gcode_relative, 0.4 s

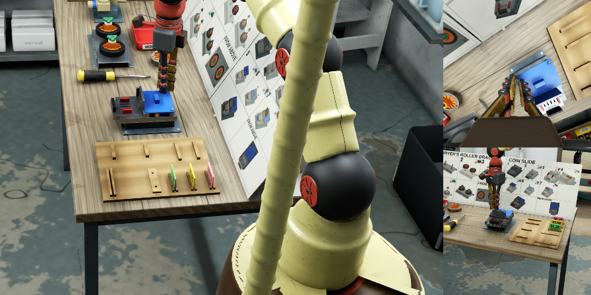R 761 -101 80, 0 0 -100, -68 73 0, 7. Base. Camera -655 734 1113, 65 -48 -60, -53 -84 10

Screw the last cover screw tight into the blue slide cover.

G91 G1 X2.2 Y-1.5 Z0.0 A-0.3 B-0.2 C-16.9 S0.5
